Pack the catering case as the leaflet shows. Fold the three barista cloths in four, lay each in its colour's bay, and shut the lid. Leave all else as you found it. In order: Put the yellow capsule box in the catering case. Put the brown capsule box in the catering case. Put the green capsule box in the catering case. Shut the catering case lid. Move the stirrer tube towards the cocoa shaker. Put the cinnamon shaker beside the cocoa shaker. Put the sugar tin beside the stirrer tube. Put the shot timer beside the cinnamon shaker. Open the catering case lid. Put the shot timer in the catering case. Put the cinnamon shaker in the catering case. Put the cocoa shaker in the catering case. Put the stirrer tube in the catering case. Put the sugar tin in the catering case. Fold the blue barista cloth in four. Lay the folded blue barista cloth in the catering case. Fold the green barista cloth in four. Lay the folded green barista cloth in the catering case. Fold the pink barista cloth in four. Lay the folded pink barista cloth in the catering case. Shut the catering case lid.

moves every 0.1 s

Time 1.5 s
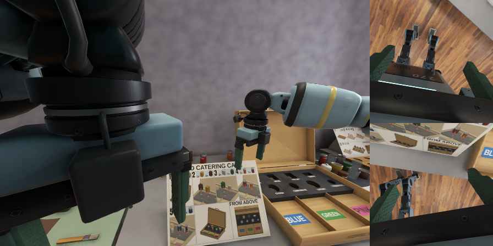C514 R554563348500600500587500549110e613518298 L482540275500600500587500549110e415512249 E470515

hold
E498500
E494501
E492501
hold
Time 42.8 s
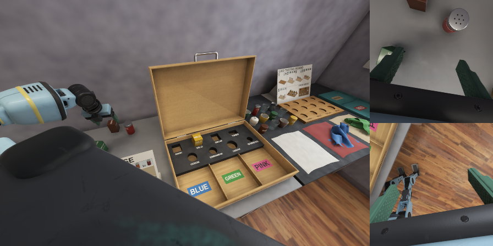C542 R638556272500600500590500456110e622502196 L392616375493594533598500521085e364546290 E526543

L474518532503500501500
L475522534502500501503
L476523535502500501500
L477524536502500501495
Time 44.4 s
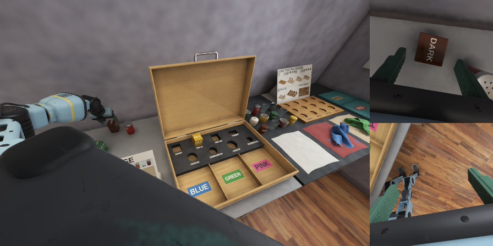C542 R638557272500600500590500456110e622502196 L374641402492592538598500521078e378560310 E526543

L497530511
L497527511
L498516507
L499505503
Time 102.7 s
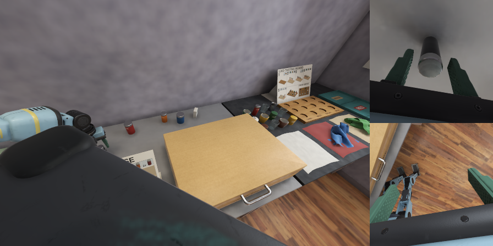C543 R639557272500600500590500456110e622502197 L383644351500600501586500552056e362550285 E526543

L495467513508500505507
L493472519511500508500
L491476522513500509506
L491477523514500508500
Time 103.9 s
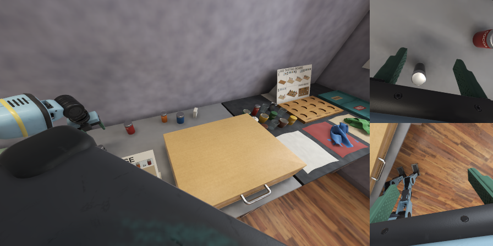C542 R639557272500600500590500456110e623502197 L378622365483594530586499552075e360548280 E526543

B506494494
hold
B501499500
B501499499
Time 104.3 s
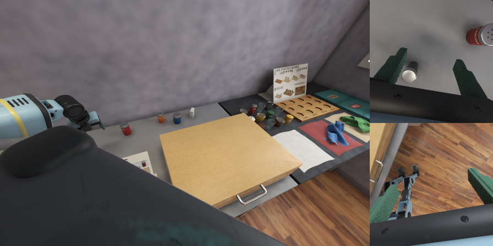C543 R638557272500600500590500456110e622502197 L377622364483594529586500552075e359548279 E526543

B502499498
B503498497
B504497497
B504496496
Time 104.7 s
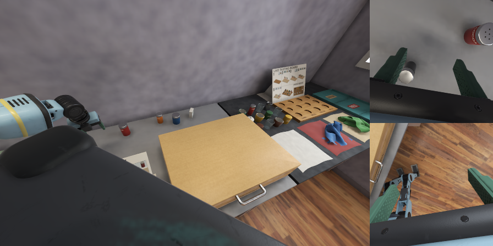C543 R638557272500600500590500456110e622502197 L377622364483594530586500552075e360548279 E526543

B505495496
B506495495
B506494495
B506494494
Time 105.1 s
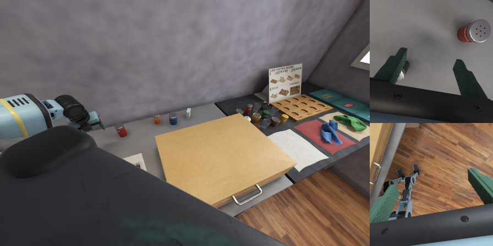C542 R639557272500600500590500456110e623502197 L378622365483594530586499552075e360548280 E526543

B507494494
B507493493
B507493493
B507493493
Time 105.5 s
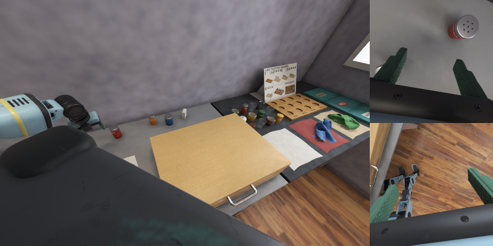C542 R639557272500600500590500456110e623502197 L378622364483594530586499552075e360548280 E526543

B508493493
B508493493
B508493493
B508493493
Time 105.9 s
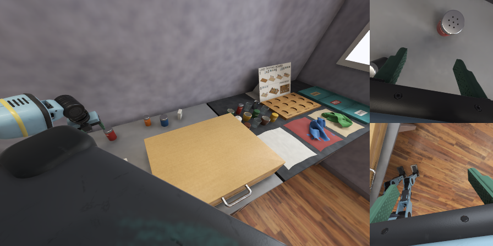C542 R639557272500600500590500456110e622502197 L378622364483594530586500552075e360548279 E526543

B507493493
B507493494
B507493494
B506494494
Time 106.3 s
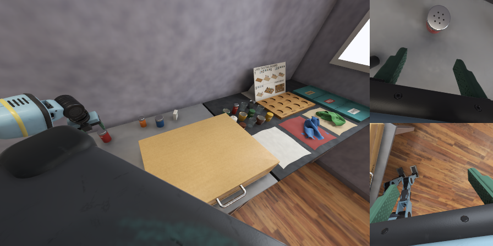C542 R639557272500600500590500456110e622502197 L378622364483594530586499552075e360548280 E526543

B506495494
B506495495
B505495496
B504496496
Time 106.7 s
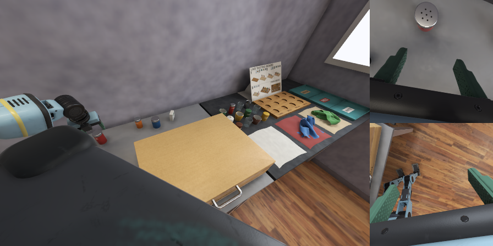C543 R639557272500600500590500456110e622502197 L378622364483594530586500552075e360548279 E526543

B504497497
B503497497
B502498498
B501499499
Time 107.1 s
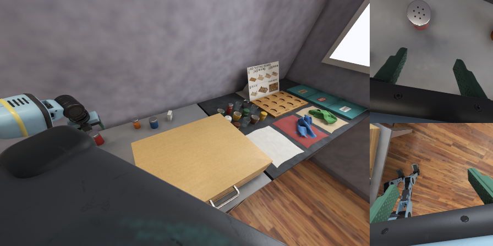C542 R638557272500600500590500456110e622502197 L378622364483594530586500552075e360548279 E526543

hold
hold
B501499499
hold
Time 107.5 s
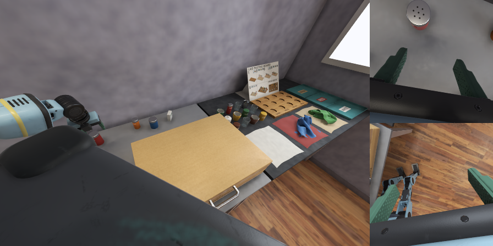C542 R639557272500600500590500456110e623502197 L378622364483594530586499552075e360548280 E526543

hold
B501499499
hold
B502499499
